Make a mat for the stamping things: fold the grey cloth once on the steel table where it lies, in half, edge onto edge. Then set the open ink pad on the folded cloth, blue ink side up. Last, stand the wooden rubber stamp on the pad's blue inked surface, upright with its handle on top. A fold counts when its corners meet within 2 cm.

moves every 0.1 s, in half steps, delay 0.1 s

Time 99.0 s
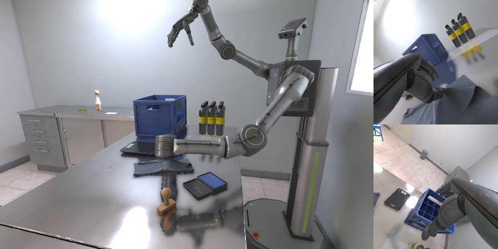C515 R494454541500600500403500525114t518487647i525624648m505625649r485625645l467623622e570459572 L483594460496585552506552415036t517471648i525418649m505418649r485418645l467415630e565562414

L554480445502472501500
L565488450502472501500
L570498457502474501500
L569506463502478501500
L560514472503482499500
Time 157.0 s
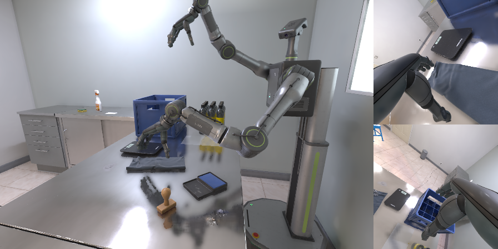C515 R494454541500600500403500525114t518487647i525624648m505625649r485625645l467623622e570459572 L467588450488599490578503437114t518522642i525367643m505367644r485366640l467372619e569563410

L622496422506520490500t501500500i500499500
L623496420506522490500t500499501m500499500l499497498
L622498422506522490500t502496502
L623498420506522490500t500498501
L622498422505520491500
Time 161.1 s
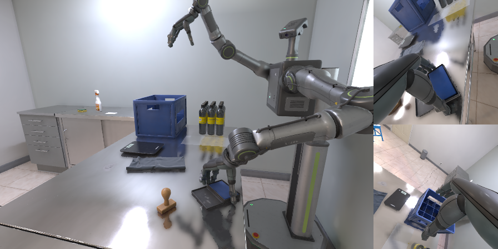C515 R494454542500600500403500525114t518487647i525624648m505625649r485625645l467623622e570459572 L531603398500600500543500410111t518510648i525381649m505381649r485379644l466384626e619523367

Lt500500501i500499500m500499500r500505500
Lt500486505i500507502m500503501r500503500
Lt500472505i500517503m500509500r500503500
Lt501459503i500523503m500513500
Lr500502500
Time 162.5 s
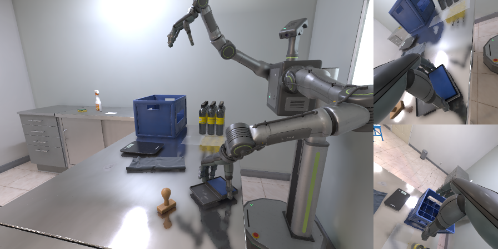C515 R494454541500600500403500525114t518487647i525624648m505625649r485625645l467623622e570459572 L528598401500600500541499409105t518505649i525382649m505382649r485386644l467385627e616522368

L436452572502514501500
L425470584502516501500
L415484592500518500500
L410490598500520500500
L407492604500522500500
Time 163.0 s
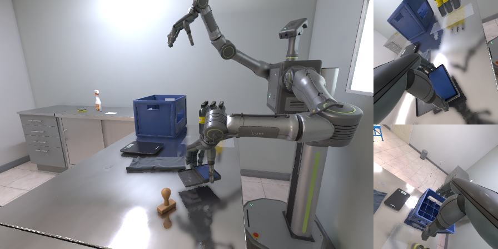C515 R494454541500600500403500525114t518487647i525624648m505625649r485625645l467623622e570459572 L513592417500600500530500405105t518505649i525382649m505382649r485386644l467385627e600539377

L406494605499522502500
L405494607499522502500
L405494607499522502500
L405494607499522502500
L408496606499522502500
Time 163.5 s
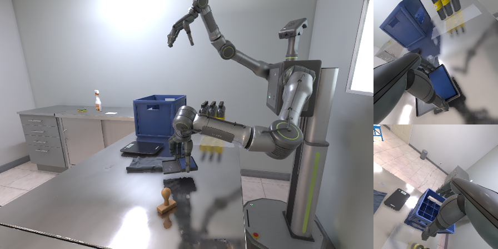C515 R494454542500600500403500525114t518487647i525624648m505625649r485625645l467623622e570459572 L494592437500600500515500401105t518505649i525382649m505382649r485386644l467385627e574555399

L409498605499520502500
L414504599499520502500
L421510591499518502500t501464502i500524502
L437520575499516502500
L453530558499512502500
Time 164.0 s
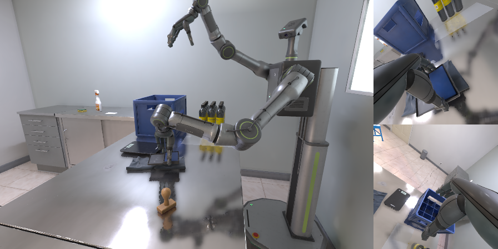C515 R494454542500600500403500525114t518487647i525624648m505625649r485625645l467623622e570459572 L477594455500600500502500400105t518505649i525383649m505382649r485386644l467385627e554556423

L472536537
L485536522
L494530510
L500520504
L502512504
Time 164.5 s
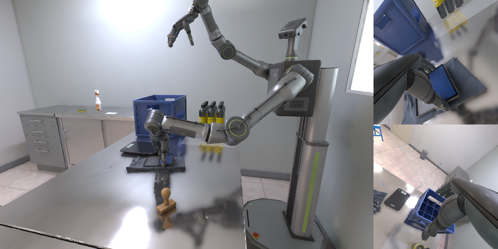C515 R494454541500600500403500525114t518487647i525624648m505625649r485625645l467623622e570459572 L472601460500600500499500400105t518505649i525383649m505382649r485386644l467385627e550557431

L503504502t501460502i499523502r500502500l500501501
hold
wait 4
L504494500
hold
hold
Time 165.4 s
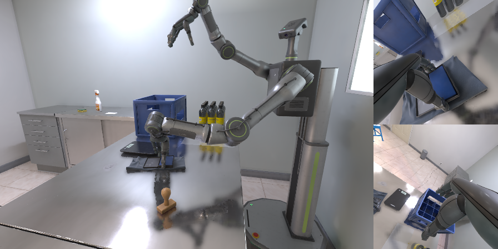C515 R494454542500600500403500525114t518487647i525624648m505625649r485625645l467623622e570459572 L472602460500600500499500400105t518505649i525383649m505382649r485387644l467387627e551557431

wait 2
Lt501471502i500516502m500508500r500497500l500497499
Lt500493500i500501500m500498499r500490500l499491496
Lt500510497i500491498m500491498r500489498l500489494
Lt500514495i500490497m500490498r500487498
Lt500515495i500491497l500493495
Lt500507497i500496498m500497499l499495497
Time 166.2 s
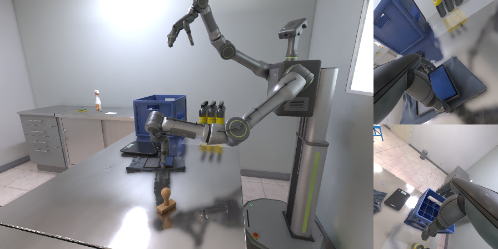C515 R494454541500600500403500525114t518487647i525624648m505625649r485625645l467623622e570459572 L472602460500600500499500400114t518514646i525373647m505372647r485373643l468378623e551557431

L503498502t500501500i500499500l499497498
Li500501501l499498498
L503490502l499497498
L503482502t500499500l500498498
L503466502l499495497
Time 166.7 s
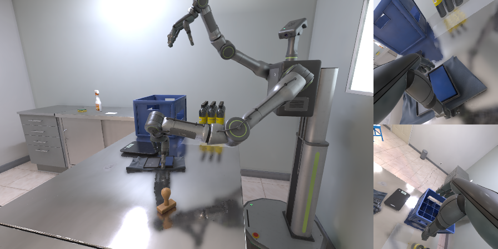C515 R494454541500600500403500525114t518487647i525624648m505625649r485625645l467623622e570459572 L472601460500600500499500400114t518517645i525371646m505371647r485371643l467377622e551557431

L503456502l500498498
L503454502
L504458500l499497498
L504470500l499498499
hold
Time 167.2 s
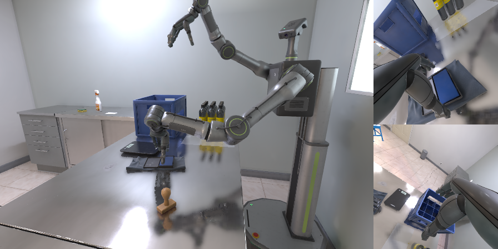C515 R494454542500600500403500525114t518487647i525624648m505625649r485625645l467623622e570459572 L473594460500600500499500400114t518517645i525372647m505371647r485371643l468377622e550554429

L503490502l499497498
Ll499496497
hold
hold
L506482494t500497502i500505502m500503502r500503502l500504502
L506468485500498500500t500494503i500508503m500506503r500506502l500506504
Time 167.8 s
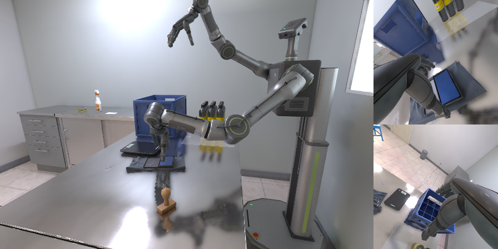C515 R494454542500600500403500525114t518487647i525624648m505625649r485625645l467623622e570459572 L473593460500600500499500400114t518517645i525372647m505371647r485371643l467377622e550554429

L508446470500494500500t500491503i500511502m500509502r500509502l500508504
L509434457500490500500t500489502i500510501m500510501r500511501l499507503
L510434437500486500500t500490501i500509500m500511500r500511500l500507503
L513442420500482500500i500509500m500511500r500511500l500506502
L517462397500478500500t500494500i500510500m500511500r500511500l500506502
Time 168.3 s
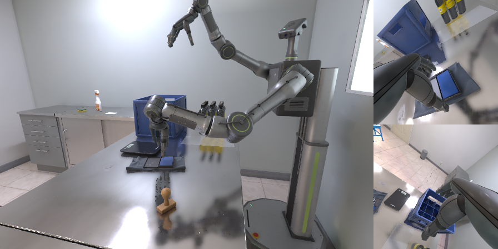C515 R494454542500600500403500525114t518487647i525624648m505625649r485625645l467623622e570459572 L473583452500600500505500400099t518503648i525387649m505385649r485386645l467389628e552548420

L520476380500474500500t500492500i500511500m500511500r500511500l500508502
L521488369500472500500t500490500i500511500m500511500r500511500l500508501
L520492364500470500500t500490500i500510500m500511500r500510500l500506500
L521496362500470500500t500490500i500504500m500505500r500505500l500504500
L522496361500470500500t500496500m500501500r500503500l500502500
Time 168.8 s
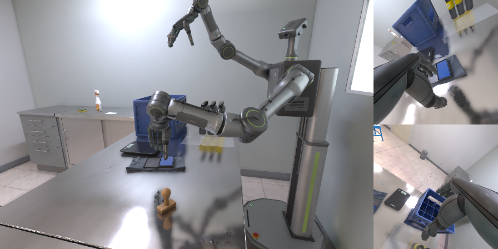C515 R494454541500600500403500525114t518487647i525624648m505625649r485625645l467623622e570459572 L476579428500600500523500403070t518491648i525404649m505403649r485403645l467400630e560542405

L522496361500470500500t500493500i500506500m500503500l500502500
L522496361497470501500t500501500i500501500m500502500
L522496361497470501500t500498500m500502500r500501500
L522496363497470501500t500498500
L522496372499472502500
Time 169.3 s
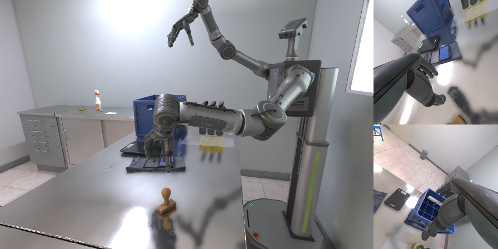C515 R494454541500600500403500525114t518487647i525624648m505625649r485625645l467623622e570459572 L479579400500600500542500409063t518486648i525406649m505405649r485404645l467403630e567534395

L521498386500474500500
L517498409497480501500
L513496432497484501500
L508496461
hold
